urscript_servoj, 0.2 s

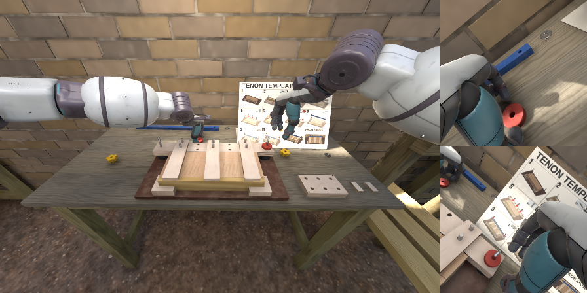R joints 122 51 -71 116 70 -79 44, 734 -130 169, 0 0 -100, 94 34 0, 40, tips 21 28 153, 30 88 154, 6 88 155. L joints 139 47 -114 101 61 -56 69, 856 216 6, 0 0 -100, -100 -4 0, 29, tips 24 -24 133, 25 -93 135, 8 -54 93. Torso joints 287. Camera 262 13 431, 79 12 -60, 15 -99 0
servoj([2.1370, 0.8876, -1.2319, 2.0249, 1.2185, -1.3849, 0.7766]) # right
rq_move(170) # right
set_thumb([0.021, 0.028, 0.153]) # right
set_index([0.030, 0.088, 0.154]) # right
set_middle([0.006, 0.088, 0.155]) # right
servoj([2.4267, 0.8225, -1.9842, 1.7558, 1.0617, -0.9819, 1.1965]) # left
rq_move(192) # left
set_thumb([0.024, -0.024, 0.133]) # left
set_index([0.025, -0.093, 0.135]) # left
set_middle([0.008, -0.054, 0.093]) # left
set_torso([0.287])

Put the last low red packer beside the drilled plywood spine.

set_thumb([0.022, 0.028, 0.153]) # right
set_index([0.030, 0.088, 0.155]) # right
servoj([2.4204, 0.8235, -1.9844, 1.7579, 1.0532, -0.9796, 1.2014]) # left
rq_move(190) # left
set_thumb([0.024, -0.024, 0.134]) # left
set_middle([0.008, -0.054, 0.094]) # left
